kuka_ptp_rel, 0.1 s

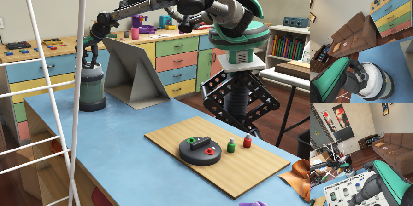R joints 61 46 -27 109 -89 60 -130, 521 -67 393, -14 85 -51, 97 22 11, 96, tips 15 -12 123, 21 106 124, 4 106 125, -13 107 122, -28 104 102. L joints -53 137 44 75 113 -35 3, 670 290 190, 2 4 -100, -95 31 -1, 20, tips 15 -29 124, 24 -65 125, 5 -64 125, -10 -43 56, -22 -42 51. Torso joints 224. Base. Camera 309 1463 526, 6 -92 -39, -100 -7 1

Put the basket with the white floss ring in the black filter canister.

R: PTP_REL {A1 0.04, A2 -0.06, A3 -0.05, A4 -0.10, A5 -0.02, A6 0.01, A7 -0.04}
L: PTP_REL {A1 -0.84, A2 0.15, A3 -0.12, A4 -0.19, A5 -0.17, A6 0.81, A7 0.08}
L: GRIP(5.0)
